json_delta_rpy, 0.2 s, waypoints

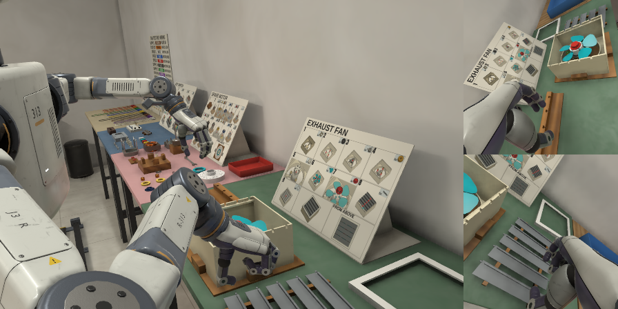R 461 -140 912, 2 0 -100, 99 13 2, 30, tips 16 14 112, 16 75 108, 6 43 74, -10 40 66, -21 39 60. L 419 420 1000, 0 0 -100, -77 64 0, 42, tips 15 -19 124, 23 -76 125, 6 -75 125, -10 -40 66, -21 -39 59. Base. Camera 353 -762 1346, 14 95 -29, 98 -17 -8

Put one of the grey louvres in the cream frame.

{"right": {"position": {"x": -11.2, "y": -1.2, "z": -75.0}, "rotation": {"roll": -0.1, "pitch": -1.2, "yaw": 0.8}, "grip": 0.23, "thumb": {"thumb_x": 0.2, "thumb_y": 8.3, "thumb_z": -5.4}, "index": {"index_x": 1.0, "index_y": -4.8, "index_z": -1.4}, "middle": {"middle_x": 0.0, "middle_y": 0.0, "middle_z": -0.5}, "ring": {"ring_x": 0.1, "ring_y": -0.1, "ring_z": 0.7}, "little": {"little_x": 0.0, "little_y": 0.0, "little_z": -1.0}}, "left": {"position": {"x": 0.2, "y": 0.2, "z": 0.4}, "rotation": {"roll": 0.2, "pitch": 0.0, "yaw": -0.1}, "thumb": {"thumb_x": 0.3, "thumb_y": 0.0, "thumb_z": 0.0}, "index": {"index_x": -0.1, "index_y": -1.7, "index_z": 0.0}, "middle": {"middle_x": 0.1, "middle_y": 0.2, "middle_z": -0.2}, "ring": {"ring_x": 0.0, "ring_y": 0.1, "ring_z": 0.0}, "little": {"little_x": 0.2, "little_y": 0.0, "little_z": 0.1}}, "base": {"forward": -0.1, "left": 0.4, "turn_left": 0.0}}
